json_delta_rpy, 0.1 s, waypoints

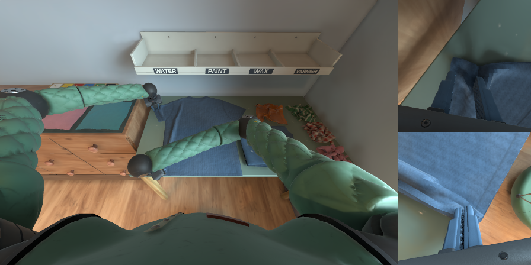R 417 195 805, 33 -17 -93, -76 -63 -16, 2. L 904 334 793, 29 12 -95, 42 -91 2, 27. Base. Head 0 52. Camera 139 6 1481, 61 0 -79, 0 -100 0

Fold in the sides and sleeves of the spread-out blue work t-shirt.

{"right": {"position": {"x": 0.0, "y": -0.2, "z": 0.1}, "rotation": {"roll": 0.4, "pitch": 0.2, "yaw": 0.0}, "grip": 0.00}, "left": {"position": {"x": 1.6, "y": 2.7, "z": -3.5}, "rotation": {"roll": 1.5, "pitch": -1.8, "yaw": 0.4}}, "base": {"forward": 0.0, "left": 0.1, "turn_left": 0.0}}
